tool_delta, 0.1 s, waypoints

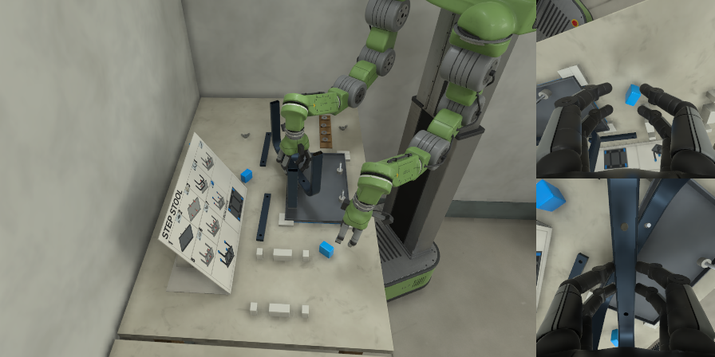R 55 919 961, 0 100 1, 91 0 42, 25, tips 18 -21 146, 18 20 146, -18 20 147, -18 -21 146. L 197 922 677, -16 98 7, -37 0 -93, 37, tips 18 27 146, 18 -27 146, -18 -27 146, -18 27 146. Base. Camera 1874, -3 71 70, 100 4 0

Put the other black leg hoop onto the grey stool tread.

R454529498500499509485t500529486i500462479m500462478r500538479 L500499500500499499499t500500500i500500500m500500500r500500500 B500500500
